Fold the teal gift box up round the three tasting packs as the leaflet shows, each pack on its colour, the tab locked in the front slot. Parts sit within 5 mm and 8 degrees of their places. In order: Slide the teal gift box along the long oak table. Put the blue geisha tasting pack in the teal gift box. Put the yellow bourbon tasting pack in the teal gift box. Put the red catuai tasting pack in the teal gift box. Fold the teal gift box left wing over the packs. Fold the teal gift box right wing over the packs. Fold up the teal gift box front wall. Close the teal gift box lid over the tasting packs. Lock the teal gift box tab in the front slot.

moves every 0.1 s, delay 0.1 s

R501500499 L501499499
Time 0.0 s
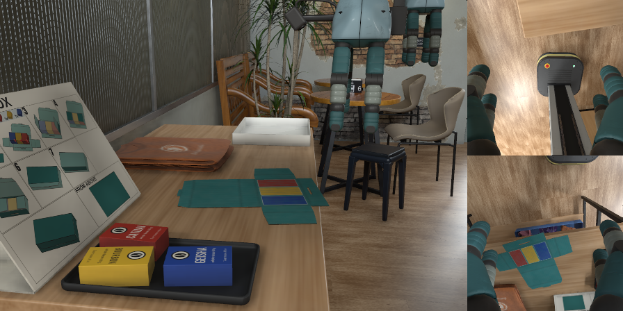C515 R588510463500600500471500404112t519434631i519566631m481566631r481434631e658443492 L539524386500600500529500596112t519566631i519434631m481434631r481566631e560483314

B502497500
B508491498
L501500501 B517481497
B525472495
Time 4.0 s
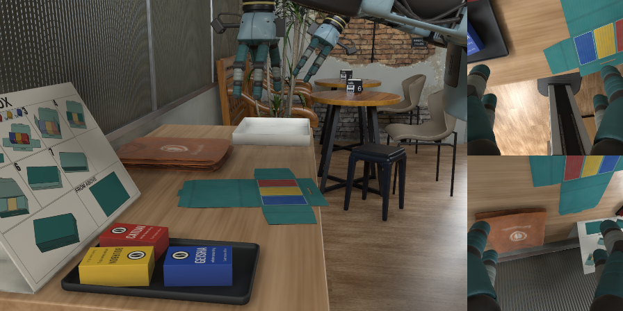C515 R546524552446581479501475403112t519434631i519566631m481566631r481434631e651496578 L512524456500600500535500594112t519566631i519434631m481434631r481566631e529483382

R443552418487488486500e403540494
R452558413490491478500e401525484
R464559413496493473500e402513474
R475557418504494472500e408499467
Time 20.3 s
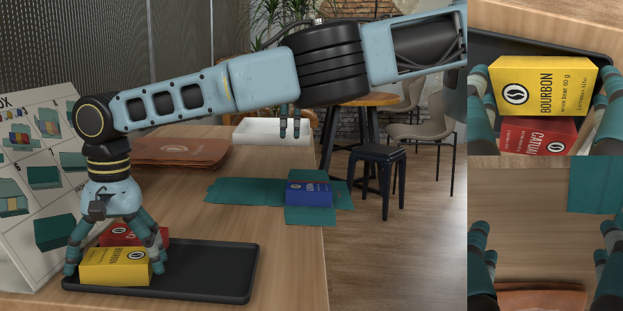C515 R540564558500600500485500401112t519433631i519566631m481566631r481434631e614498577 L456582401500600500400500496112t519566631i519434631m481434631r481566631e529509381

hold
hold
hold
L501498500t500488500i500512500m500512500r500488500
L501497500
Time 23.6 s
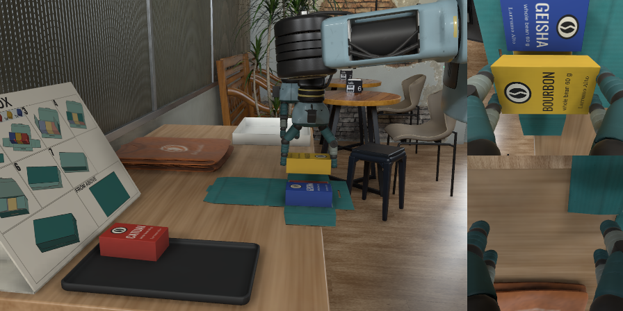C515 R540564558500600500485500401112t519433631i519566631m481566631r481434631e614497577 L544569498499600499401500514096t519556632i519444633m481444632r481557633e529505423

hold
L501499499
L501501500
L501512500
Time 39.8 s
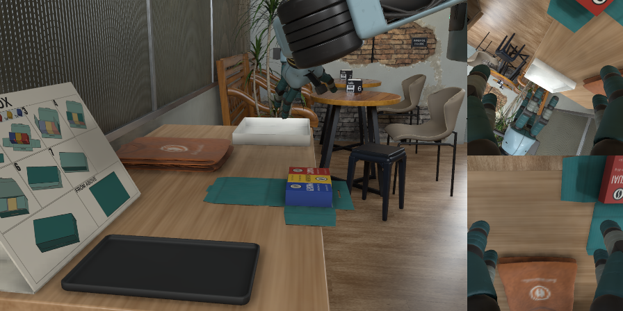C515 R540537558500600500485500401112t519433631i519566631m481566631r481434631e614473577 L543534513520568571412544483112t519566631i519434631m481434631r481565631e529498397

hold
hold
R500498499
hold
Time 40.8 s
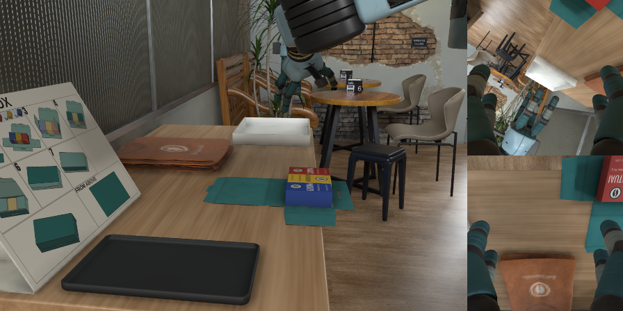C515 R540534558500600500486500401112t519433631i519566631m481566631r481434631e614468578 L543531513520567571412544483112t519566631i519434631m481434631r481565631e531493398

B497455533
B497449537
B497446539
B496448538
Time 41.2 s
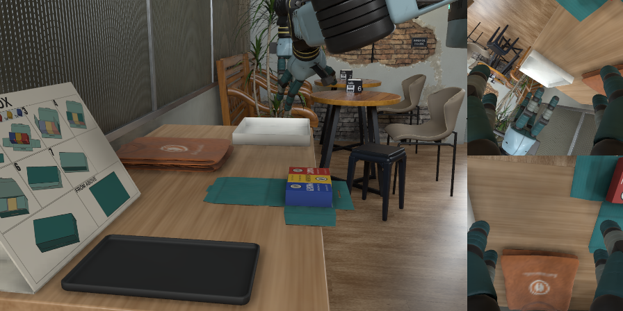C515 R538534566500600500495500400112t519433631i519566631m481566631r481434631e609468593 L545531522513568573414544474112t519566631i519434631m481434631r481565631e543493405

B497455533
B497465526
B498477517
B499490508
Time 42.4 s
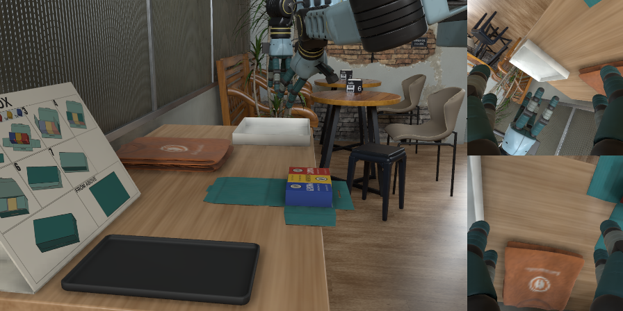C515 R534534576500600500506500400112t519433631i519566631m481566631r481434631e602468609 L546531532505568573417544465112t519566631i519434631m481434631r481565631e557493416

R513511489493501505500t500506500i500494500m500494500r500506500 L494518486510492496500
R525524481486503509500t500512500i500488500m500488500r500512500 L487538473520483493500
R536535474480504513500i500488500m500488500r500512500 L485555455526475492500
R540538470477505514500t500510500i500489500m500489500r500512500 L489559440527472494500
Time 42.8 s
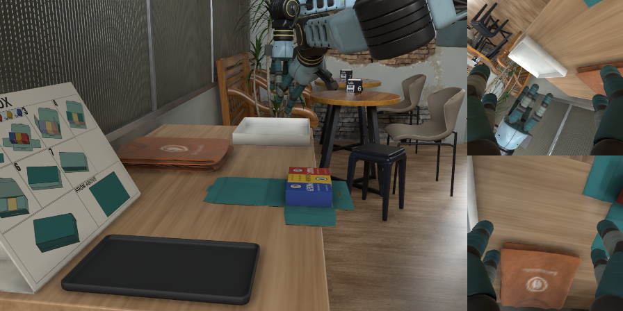C515 R536537573496600495506495400104t519440632i519560631m481561631r481440631e606469611 L544535529502562579421549463112t519566631i519434631m481434631r481565631e561497411

R541539468476505515500t500510500i500489500m500489500r500511500 L496556427525470497500
R541539468476505515500t500510500i500489500m500489500r500512500 L502550419521471499500
R541540469476505515500t500510500i500489500m500489500r500511500 L511539414517472501500
R541540469476504515500t500510500i500489500m500489500r500511500 L517530412513473503500
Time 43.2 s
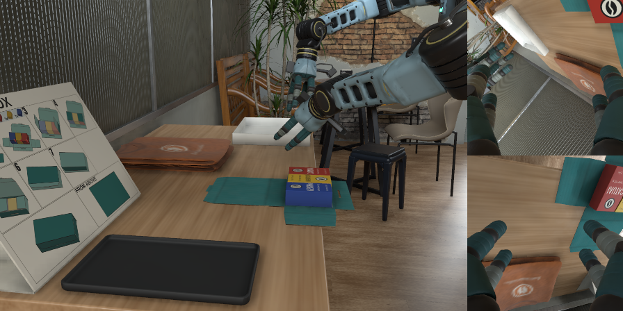C515 R548550564481594471503472404077t519453632i519547631m481547631r481454631e621474617 L541552510479538590436564457112t519566631i519434631m481434631r481565631e579507393

R541541469475504515500t500510500i500489500m500489500r500512500 L524528412510475505500
R541540470476504514500t500511500i500489500m500489500r500512500 L527529416507478506500
R535533475480504512500t500512500i500488500m500488500r500512500 L525524431505483506500
R527526482485504510500t500513500i500488500m500488500r500512500 L521516447503488505500
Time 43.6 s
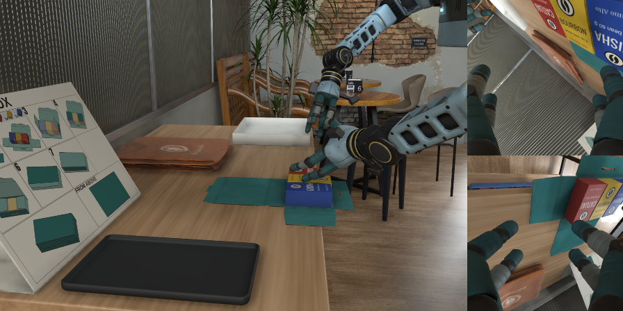C515 R560562553466579449506448415052t519466632i519534631m481534632r481467631e631477618 L547562483454526585447568449112t519566631i519434631m481434631r481565631e597504378

R520520487489503508500t500503499i500496499m500496499r500504499 L518510459502491504500
R517518489491503506500t500507497i500489497m500489497r500511497 L516507465502492504500
R516518490492502505500t500504499i500496499m500496499r500504499 L516506467502493503500
R517520489491502506500t500508499i500490498m500490498r500510498e522530492 L517504466501493504500
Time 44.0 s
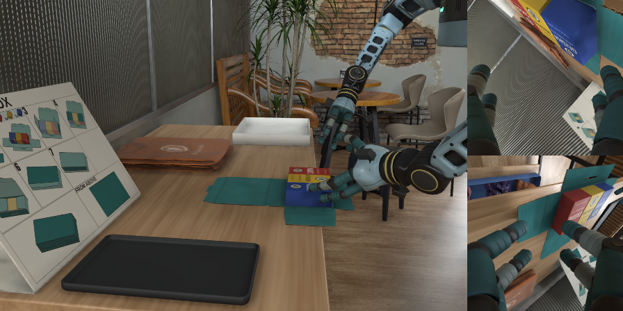C515 R567570548457567439509436424031t519476631i519524631m481524631r481478630e634481617 L552566467443522579450567445112t519566631i519434631m481434631r481565631e603499374

R518524488490503507500t500498501i500501501m500501501r500498501e525534489 L519502465501493504500
R519527488490503508500t500501500i500497500m500497500r500502500e529538485 L520501463501493504500
R516534491491504507500t500498501i500503501m500502501r500496501 L517512469501494503500
R511545495i500502501r500497501 L512533479
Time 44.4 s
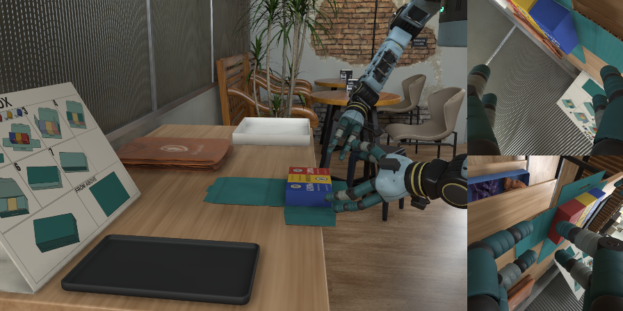C515 R572576543453557433512429431023t519480630i519519630m481519630r481482630e640491614 L558567456436519575452566442112t519566631i519434631m481434631r481565631e606496371

R507544498m500502501 L506542491
R503531499 L503533497500499501500
R502516499
L501506500
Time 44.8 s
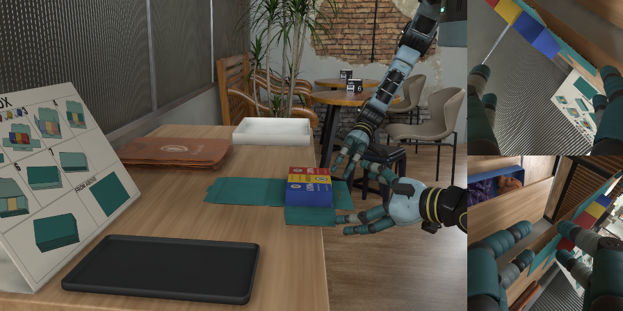C515 R575589542448552432513426434025t519479631i519520631m481520631r481480631e645503608 L561577451433517573452565441112t519566631i519434631m481434631r481565631e607502374

hold
hold
hold
hold
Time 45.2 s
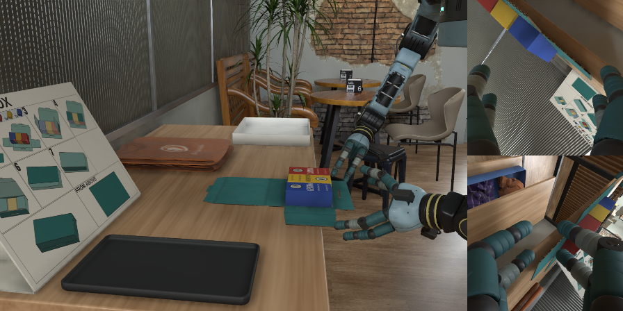C515 R575591542448552432512426434025t519479631i519520631m481520631r481479631e645504607 L561579451433517572452565441112t519566631i519434631m481434631r481565631e607503375

hold
R500500501 L500500501
hold
R500500501
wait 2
R493500496 L495500505
R485500491 L490501511
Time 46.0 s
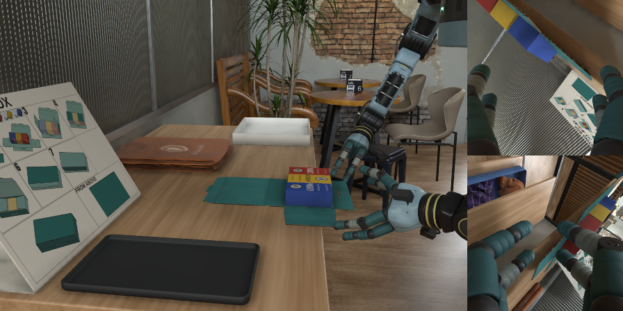C515 R575591542449552432512426434025t519479631i519520631m481520631r481479631e645504608 L561579451433517572452565441112t519566631i519434631m481434631r481565631e607503375

R478500488 L485501516
R476498487500499500500 L484499517500499500500
R482489490 L488490514
R490479492 L494479509
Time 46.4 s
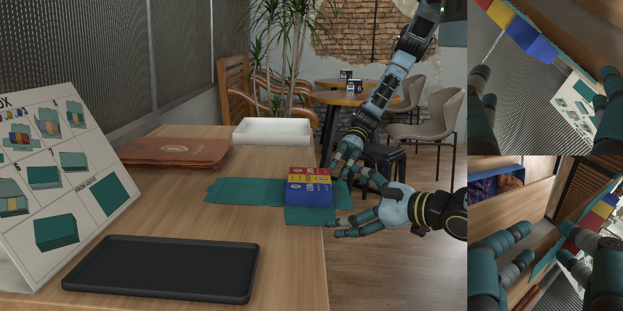C515 R569591539449552432513426434025t519479631i519520631m481520631r481479631e641506606 L557579455433517572452565441112t519566631i519434631m481434631r481565631e606505377

R496470494 L499470506
R499465494 L502465506
R499463490 L503463510
R498463485r500501500 L503462515
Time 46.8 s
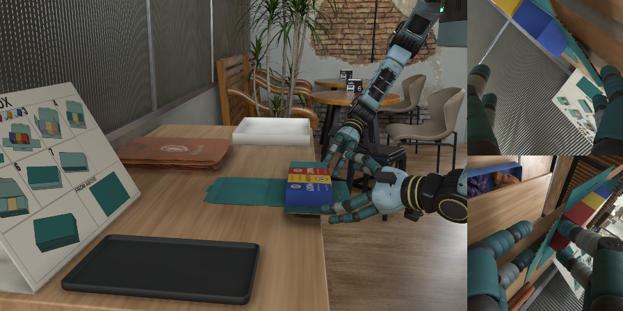C515 R567583537449552432513426434025t519479631i519520631m481520631r481479631e638502609 L555572458432517572453565440112t519566631i519434631m481434631r481565631e606502374

R497465479 L504464521
R497468474500500500500 L504467525500500499500
R497474472501501500500 L500472528499500491500t500499500
R496479471503501500500r500502500 L495476529498500483500
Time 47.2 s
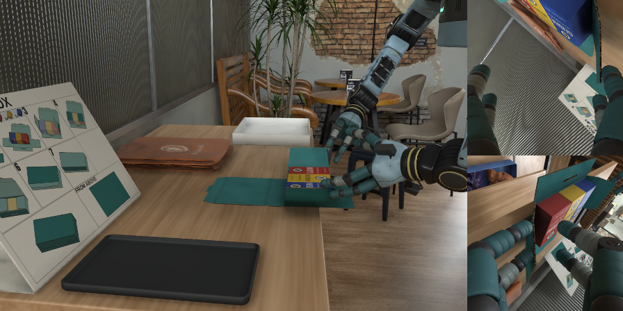C515 R566572531449552432513426434025t519479631i519521631m481520631r481478631e636497612 L556560464432518571453565440112t519567631i519434631m481434631r481565631e606497372

R496485470504501500500 L491481531497501476500
R496489470504501500500r500503499 L490484532497502472500
R496493469505501499500 L490487534497502471500
R497495469505501499500 L491491534497502470500
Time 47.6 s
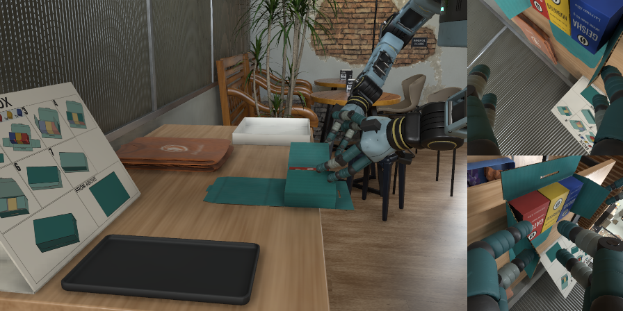C515 R564567522448555434512428431025t519479631i519521631m481520631r481479631e629497612 L553555473437534570469571437112t519566631i519434631m481434631r481566631e604496372

R498499473505500499500 L492499533493503471500
R498504477505501500500 L493506530488504472500
R498507481505501500500r500501500 L494513527484505473500
R499509483505501501500 L495518525482506473500
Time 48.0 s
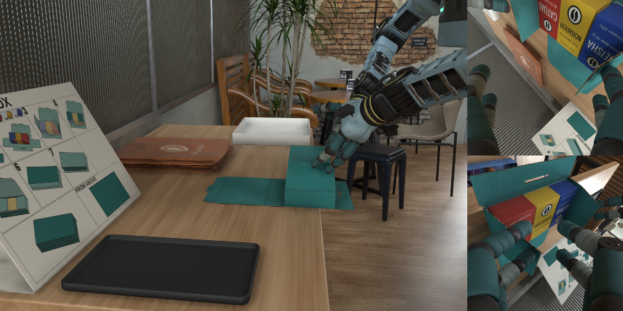C515 R563566513448559438510432427025t519479631i519521631m481520631r481480631e623501609 L549554483452555568491574434112t519566631i519434631m481434631r481566631e592496376

R499511484505501501500 L495521523481506473500
R499512485505501500500r500499501 L494523521481505474500
R499512488 L495521518480503479500
R500512491r500498501 L497519516480501484500
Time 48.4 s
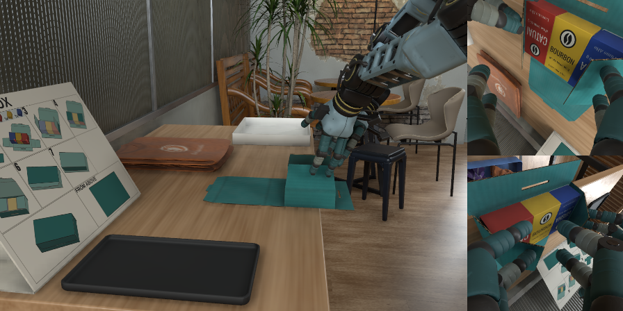C515 R562570508447561442510436424025t519479631i519521631m481520631r481481631e620506605 L547561490475578557506561421112t518565631i519434631m481434631r481566631e575495387

R501512494501500500500 L498517513479500488500
R501512497r500498500 L498516512479499490500
R501512498 L498517510479499491500
R501511500r500497500 L499517509479499491500
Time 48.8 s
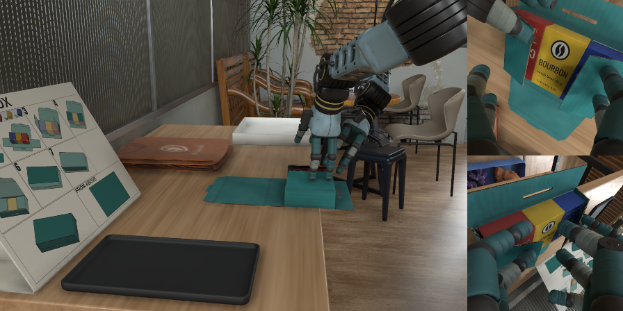C515 R562574506447563443510438422025t519479631i519521631m481520631r481481631e619509602 L545567495489591539514540409112t518565631i519434631m481434631r481566631e565496401

R501508501 L500517507479499493500
L500517505480500495500t500501500
Rr500497501 L501518505481500497500
Rr500497501 L501517504482500497500
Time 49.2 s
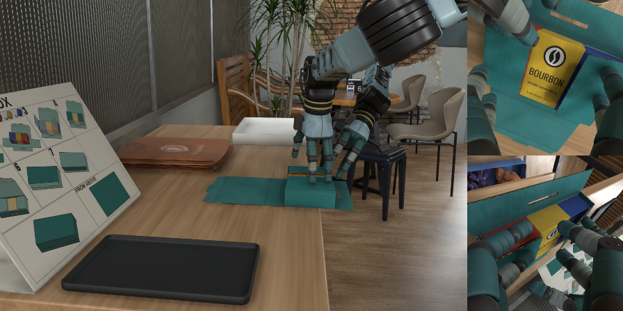C515 R562576506447563443510438422025t519479631i519521631m481520631r481481631e619511601 L545573497497599517517517403112t518565631i519434631m481434631r481566631e560497415

L501512502487500498500
Rr500497501
hold
Rr500496501
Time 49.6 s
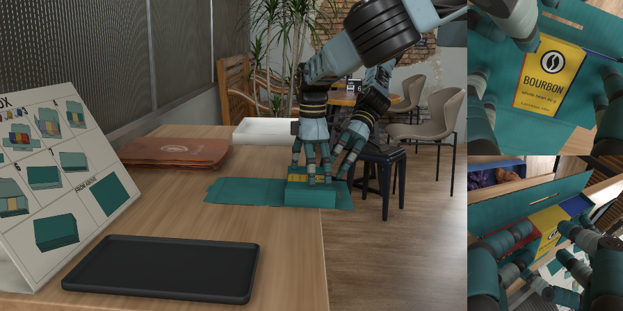C515 R562577506447563443510438422025t519479631i519521631m481520631r481480631e619511601 L545577497501600501517501401112t518566631i519434631m481434631r481566631e558499425

L501501499
hold
R503500501
R514496507499501499500
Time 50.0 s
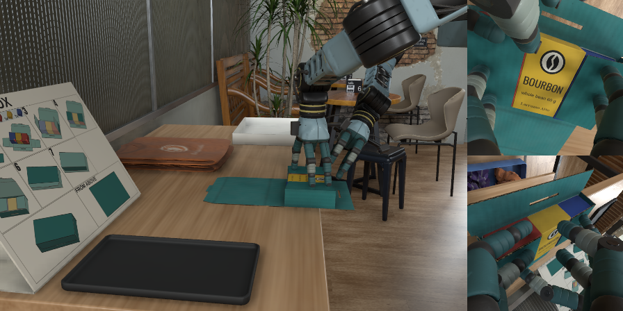C515 R562576506447563443510438422025t519479631i519521631m481520631r481480631e619511601 L545577497500600500517500401112t518566631i519434631m481433631r481566631e558499426

R527493515497502499500 L501502499
R541498520495502498500 Lt501500500m500501499
R548508520495502498500r500501500e542489514 L501503499
R546524516495502498500e541499504 Lr500500501
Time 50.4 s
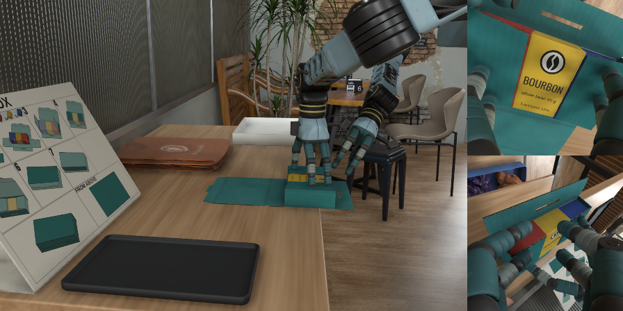C515 R570576511446562442507435424025t519479631i519521631m481520631r481477632e626508604 L545578497500600500517500401112t519566631i519434631m481434631r481566631e558499426

R537537510495502498500r500502499e537510493 L501503499m500501500
R521544503e526519485
R505542497498501498500 L501504499m500501501
R489529493 Lt500499500
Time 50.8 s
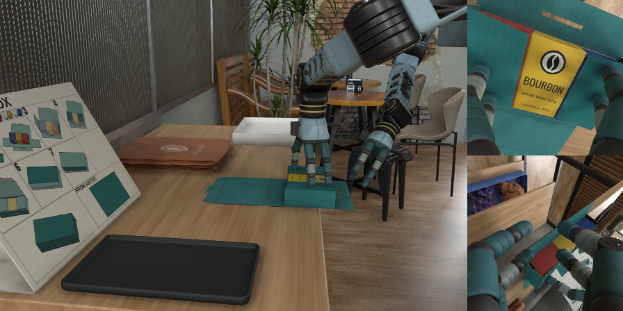C515 R580586514446560440505431427025t519479631i519521631m481520631r481479631e637510604 L545578498500600500517500401112t519567631i519434631m481434630r481567631e558499426

R479513491
R481497492 Li500500501m500501501
R488485496 Lr500498500
R494478498
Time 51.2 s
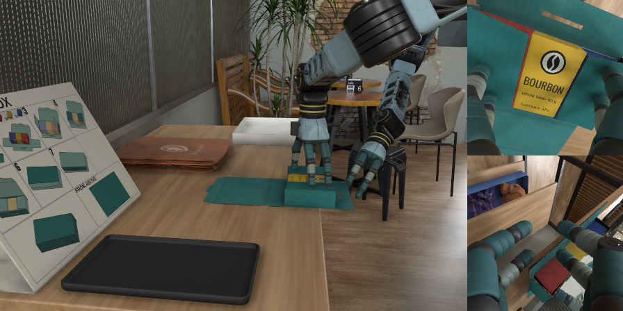C515 R575591512447560440503431428025t519479631i519521631m481520631r481479631e635515600 L545578498500600500517500401112t519567631i519433631m481434631r481567631e558499426

R495475500 L501505499
R491476501r500502500 Lt500499501i500501500
R487478501r500504500 Lm500502501
R484482502r500506499 Lt499498501i500502500r500498501
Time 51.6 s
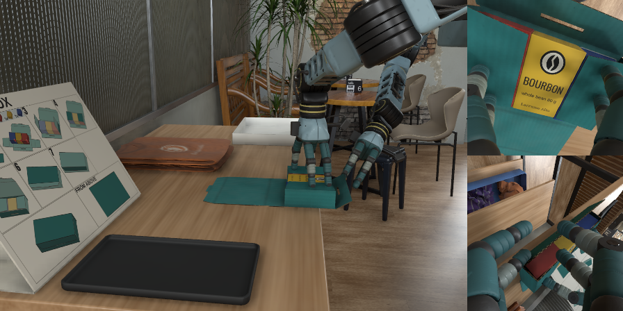C515 R573584512447560440503431428025t519479631i519521631m481520631r481475632e631511603 L545578498500600500517500401112t519567631i519433631m481433631r481567631e558499426

R482486502r500507499
R486491501r500508498
Rr500509498
Rr500508498 Lr500497501
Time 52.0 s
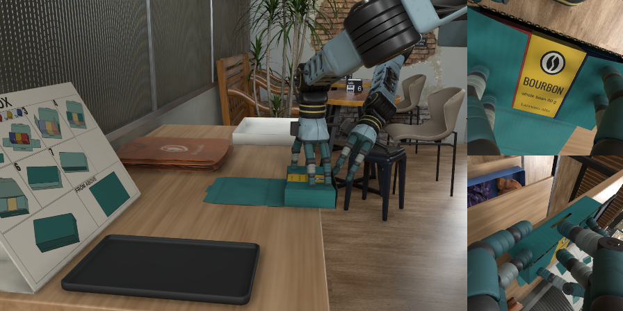C515 R569580512447560440503431428025t519479631i519521631m481520631r481478631e627508604 L545578498500600500517500402112t518566631i519433631m481433631r481567631e558499426

R498499500 Li500502501m500503501
Lt500498501
hold
R501499502t500494500i500506500m500506500r500495500 Li500503501
R509495514501502497500t500483500i500518500m500518500r500480501
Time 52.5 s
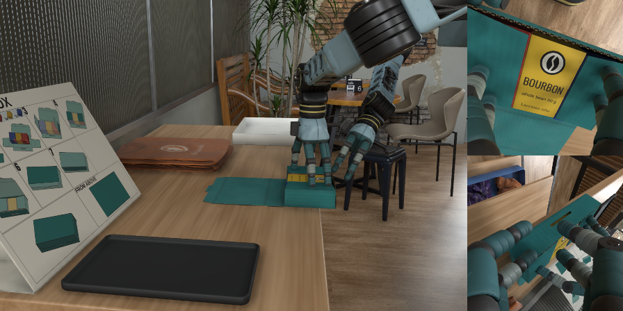C515 R568580512447560440503431428025t519479631i519521631m481521631r481483630e626508605 L545578498500600500517500402112t518566631i519433631m481434631r481566631e558499426

R515491530501504493500t500476500i500524500m500524500r500467500
R506487544501506489500r500465499
R490484552501506486500r500479498
R473484552501507485500r500496500 Lt500498500r500497501
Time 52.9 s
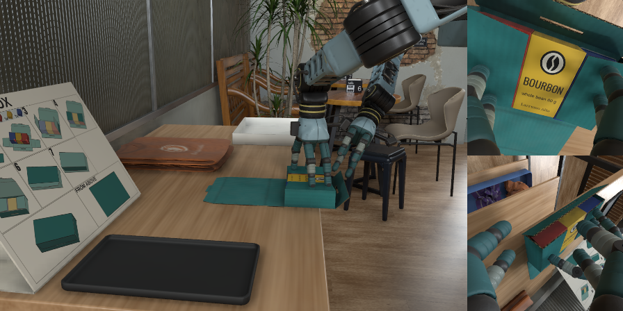C515 R571577522449565443495432427071t519456631i519543631m481543632r481452631e629502609 L545578498500600500517500402112t518566631i519434631m481434631r481566631e558499426

R460485547501507484500r500504501 Li500503502r500497502
R449490537502507484500r500505501 Lm500503501
R440494526502507485500i500501500m500501500e437463492
R435498519502507485500r500502500e428463482 L501504498500500500500e499499501
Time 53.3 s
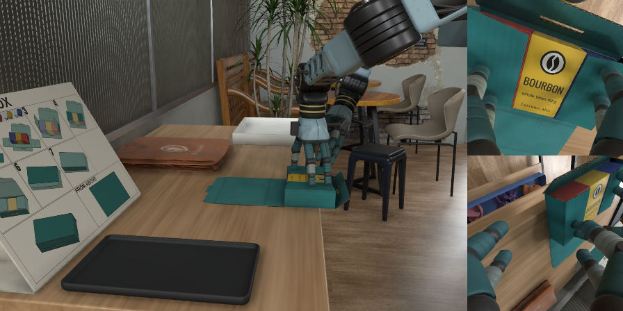C515 R559573535458574447478435427075t519454631i519545631m481545631r481453631e620488614 L545578498500600500517500402112t518566631i519434631m481434631r481567631e558499426

R434499516502507486500e428463474 Lt500498501i500503501
R434499511498507491500e447482475 L502505498500500502500r500496501
R434498503492507499500e475513482 L504505498501500504500
R435498497486506505500 L505505498501500506500
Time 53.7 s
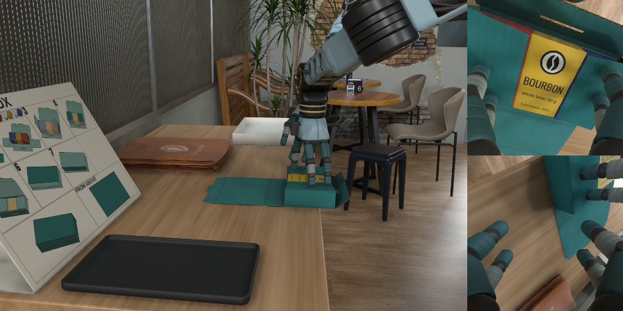C515 R538574540465579450465439429075t519454631i519546631m481546631r481454631e599478607 L545578498499600500517500402112t518566631i519434631m481434631r481566631e558498426

R436500495482506509500 L505504498501500507500
R438501495480507510500 L506505498502500508500m500502501
R440503495480507510500 L506505498502500508500i500504501
R446507491480507510500 L506505498502500508500t501498501m500501501
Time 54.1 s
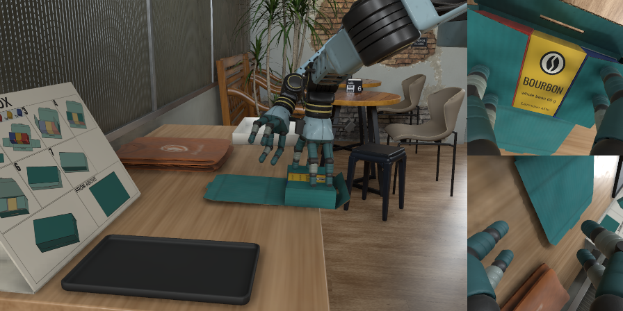C515 R517573537456566439467425443075t519454631i519546631m481546631r481454631e599494602 L546577497492600500518502402112t518566631i519433631m481435632r481566631e558498425

R452511487481507510500 L506505498502500508500
R467512487485506507500 L505505498502501507500
R482509492491505504500
Lm500501500
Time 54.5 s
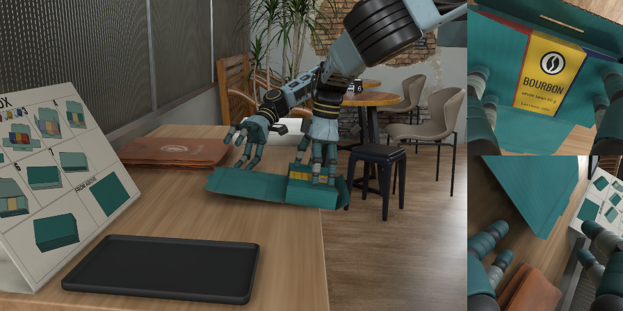C515 R502576533448549430471413460075t519454631i519546631m481546631r481454631e597510587 L547577497484599501517504402112t518566631i519433631m481435632r481566631e558498424

Lm500500499
Li500505502
hold
R501500499 Lm500499500r500498501
hold
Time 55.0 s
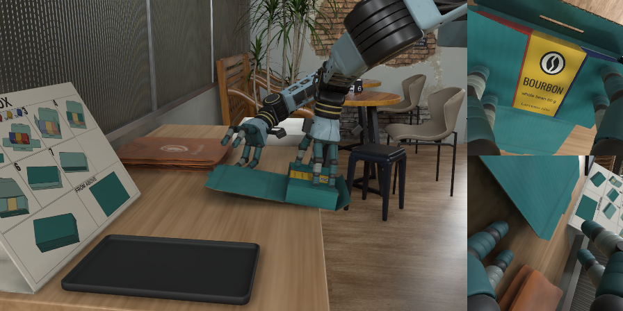C515 R501576533446547430471412463075t519454631i519546631m481546631r481454631e596513584 L547577497483598502517505402112t519566631i519433631m481435631r481566631e558498424

R501500497
R499500490
R498500482
R497500477e492500491 Lt501498502i500506503
R497497477e492498493 L500506499501500499500
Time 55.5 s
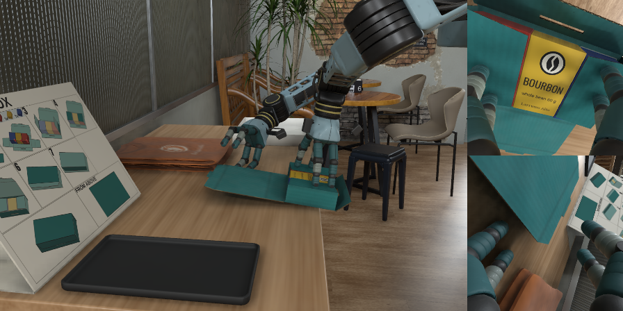C515 R501577530446547430471412463075t519454631i519546631m481546631r481454631e596513583 L547577497483598502517504402112t519566631i519433631m481434631r481566631e558498424

R498491483e495495500 L498507499500500494500m500499500
R500485491e498492508 L496507499499500490500
R502481497e500489514 L494508500499500487500t501498500
R500478499e499488513 L492507501499500487500
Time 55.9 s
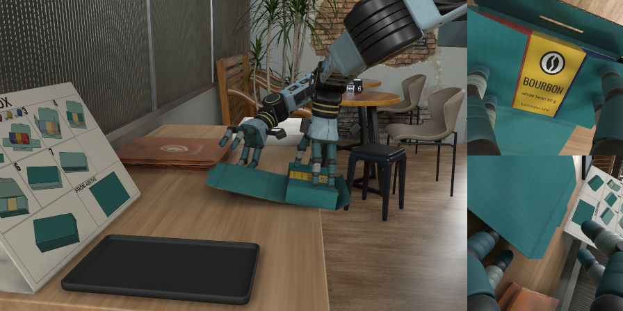C515 R500575525446547431471412463076t519453631i519546631m481546631r481454631e594512583 L547577497488599501517503402112t519566632i519433631m481434631r481566631e558498424

R494480500e496489507 L488507501500501490500i500507502
R488481501t500502500e492490501 L484506501t500498500
R485483501t500503500e489491496 L480505501
R483484502e488491495 L477505502500502500500m500499499
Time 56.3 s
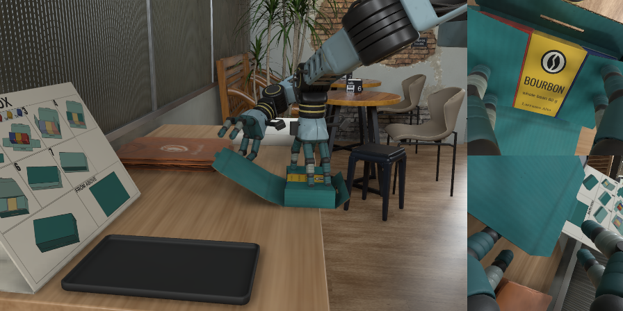C515 R499569525446547431471412463077t519452631i519546631m481546631r481454631e594508586 L544578498500600500517500401112t520566631i519434631m481434632r481567631e557498427

R482484502t500503500 L476505502t499498501
R486480501500501499500 L479505502500502503500r500496501
R498472499499501494500 L488503501499502510500i500504502m500498499
R510466497498500488500 L496502500498501518500t499498501
